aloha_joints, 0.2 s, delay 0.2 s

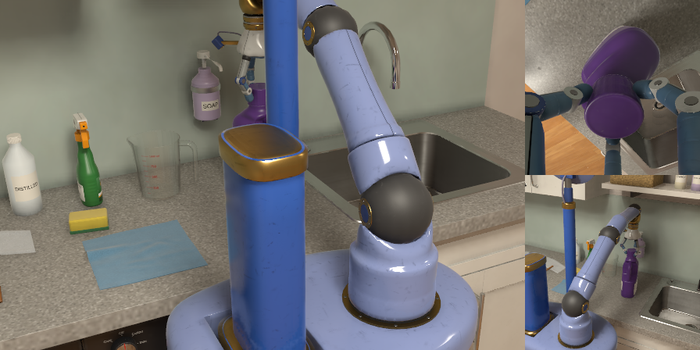R joints -83 44 13 43 -9 93 66, 79 578 271, 0 1 -100, 90 44 1, 50, tips 0 -31 144, 30 15 145, -29 18 145. Torso joints 594. Camera -484 -774 719, 35 84 -41, 92 -40 -3
[-1.449, 0.761, 0.222, 0.755, -0.154, 1.627, 1.147, 0.35, 0.000, -0.031, 0.144, 0.030, 0.015, 0.145, -0.029, 0.018, 0.145, 0.594]

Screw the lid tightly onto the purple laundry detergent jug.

[-1.484, 0.779, 0.128, 0.760, -0.087, 1.607, 1.654, 0.25, 0.000, -0.007, 0.134, -0.006, -0.003, 0.126, 0.006, -0.003, 0.126, 0.593]
